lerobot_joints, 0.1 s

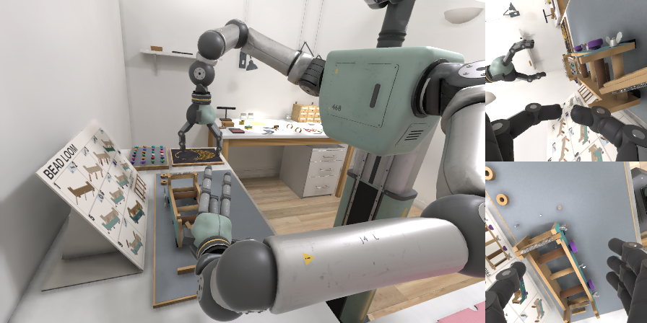R joints 121 42 -122 110 -73 18 -2, 508 -244 202, 0 0 -100, -91 41 1, 99, tips 0 -59 145, 23 58 147, 0 58 147, -23 58 147. L joints 56 29 -60 58 -68 50 -6, 584 31 143, -15 -98 -15, 35 9 -93, 8, tips 0 14 129, 23 -101 130, 0 -12 130, -23 -103 129. Torso joints 757. Camera 720 466 456, -43 -82 -37, -90 43 9
{"right_j1.pos": 121.4, "right_j2.pos": 42.2, "right_j3.pos": -122.3, "right_j4.pos": 109.6, "right_j5.pos": -72.7, "right_j6.pos": 18.1, "right_j7.pos": -2.3, "right_grip.pos": 79, "right_thumb_x.pos": 0.0, "right_thumb_y.pos": -59.3, "right_thumb_z.pos": 145.2, "right_index_x.pos": 23.0, "right_index_y.pos": 57.9, "right_index_z.pos": 146.8, "right_middle_x.pos": 0.0, "right_middle_y.pos": 57.7, "right_middle_z.pos": 146.7, "right_ring_x.pos": -23.0, "right_ring_y.pos": 57.9, "right_ring_z.pos": 146.7, "left_j1.pos": 56.2, "left_j2.pos": 29.4, "left_j3.pos": -59.6, "left_j4.pos": 57.9, "left_j5.pos": -68.1, "left_j6.pos": 49.5, "left_j7.pos": -6.2, "left_grip.pos": 7, "left_thumb_x.pos": 0.0, "left_thumb_y.pos": 14.2, "left_thumb_z.pos": 128.6, "left_index_x.pos": 23.0, "left_index_y.pos": -101.4, "left_index_z.pos": 130.4, "left_middle_x.pos": 0.0, "left_middle_y.pos": -12.0, "left_middle_z.pos": 130.4, "left_ring_x.pos": -23.0, "left_ring_y.pos": -102.8, "left_ring_z.pos": 129.0, "t1.pos": 756.6}

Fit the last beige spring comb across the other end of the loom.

{"right_j1.pos": 121.4, "right_j2.pos": 42.3, "right_j3.pos": -122.3, "right_j4.pos": 109.6, "right_j5.pos": -72.7, "right_j6.pos": 18.1, "right_j7.pos": -2.3, "right_grip.pos": 80, "right_thumb_x.pos": 0.0, "right_thumb_y.pos": -59.3, "right_thumb_z.pos": 145.0, "right_index_x.pos": 23.0, "right_index_y.pos": 58.2, "right_index_z.pos": 146.7, "right_middle_x.pos": 0.0, "right_middle_y.pos": 57.7, "right_middle_z.pos": 146.5, "right_ring_x.pos": -23.0, "right_ring_y.pos": 57.5, "right_ring_z.pos": 146.6, "left_j1.pos": 59.0, "left_j2.pos": 31.7, "left_j3.pos": -62.6, "left_j4.pos": 60.6, "left_j5.pos": -67.7, "left_j6.pos": 47.3, "left_j7.pos": -11.2, "left_grip.pos": 7, "left_thumb_x.pos": 0.0, "left_thumb_y.pos": 14.3, "left_thumb_z.pos": 128.1, "left_index_x.pos": 23.0, "left_index_y.pos": -103.0, "left_index_z.pos": 128.8, "left_middle_x.pos": 0.0, "left_middle_y.pos": -12.0, "left_middle_z.pos": 130.7, "left_ring_x.pos": -23.0, "left_ring_y.pos": -102.9, "left_ring_z.pos": 129.3, "t1.pos": 756.6}
